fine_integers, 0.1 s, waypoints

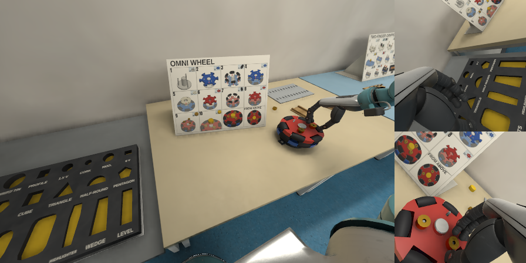R 359 -584 94, 2 0 -100, 99 -10 2, 27, tips 15 26 124, 23 67 125, 6 67 125. L 363 361 173, 0 0 -100, -82 58 0, 31, tips 15 -24 125, 24 -70 126, 6 -70 125. Base. Head -23 44. Camera 185 -31 417, 66 -27 -70, -38 -92 0
35949,-58377,9409,23212,20981,238,2652,1463,2550,12438,2335,6664,12490,640,6741,12468,36253,36106,17262,14439,-27898,3,3129,1504,-2372,12483,2431,-6993,12576,626,-7008,12500,0,0,0,-3935,7733

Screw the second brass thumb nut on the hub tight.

36029,-58387,9390,20874,23352,264,2609,1448,2536,12450,2333,6644,12476,640,6733,12566,36292,36041,17243,14478,-27908,1,3189,1491,-2381,12483,2428,-6997,12574,620,-6924,12493,-7,-43,8,-3907,7734
